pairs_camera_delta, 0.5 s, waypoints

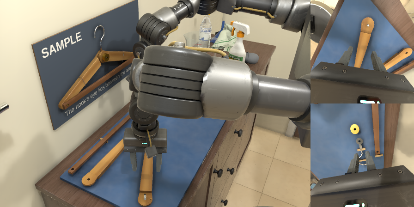R -25 -6 1080, 1 83 56, -90 -24 37, 20. L -25 176 817, 0 83 56, -100 -2 4, 55. Camera 675, 0 -83 -56

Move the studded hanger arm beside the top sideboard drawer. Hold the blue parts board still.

R: position x=+4 y=+31 z=+20 rotation rx=+0.0 ry=+1.9 rz=+1.4 | L: position x=+1 y=+34 z=+23 rotation rx=+0.4 ry=+0.3 rz=+0.4
